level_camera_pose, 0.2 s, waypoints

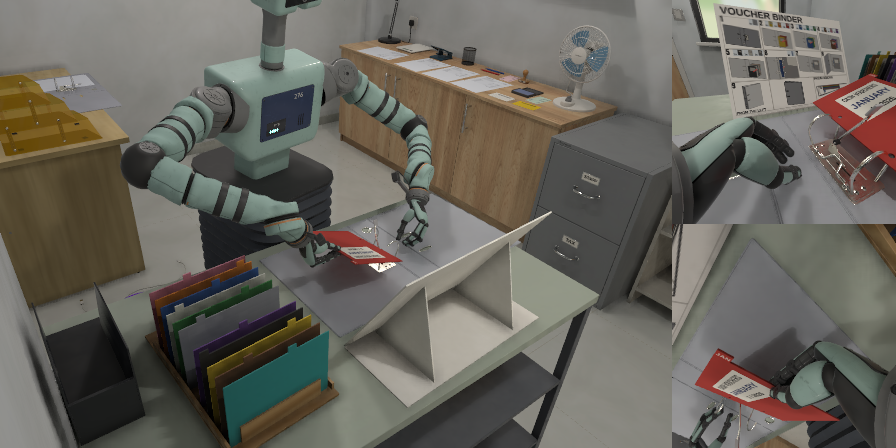R 20 700 999, 79 26 56, -30 95 -1, 0, tips 12 32 104, 20 40 105, 5 45 105. L 202 763 1156, -57 70 -42, -59 0 81, 13, tips 13 -26 105, 18 -52 105, 4 -53 105. Base. Camera 1601, 2 53 85, 100 -3 0
R505675500579526556470595499000t500500500i500500500m500500500 L550691539443570458441500581013t500500500i500500500m500500500 B500500500

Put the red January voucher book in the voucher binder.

R505675500579527555465593506000t507520491i496489495m499493497 L550691539443571458441501581014m500501499
